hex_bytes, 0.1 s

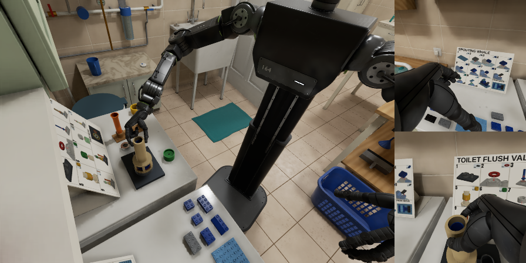R -170 540 454, 29 71 -64, -91 0 -41, 23, tips 12 14 104, 13 62 105, 5 37 59, -8 34 53, -18 33 48. L 291 324 123, -59 77 25, 38 -1 92, 81, tips 13 10 103, 18 -89 104, 3 -90 105, -11 -90 102, -24 -88 86. Base. Camera 1581, 6 71 70, 100 -9 0

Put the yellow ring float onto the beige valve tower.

7FC7FD80674F81F8ABE8580281A7FC8037E77F88008008008017FF7EC80580D7F1800800800800800800000800800800800800800800800800800800800800800800800800800
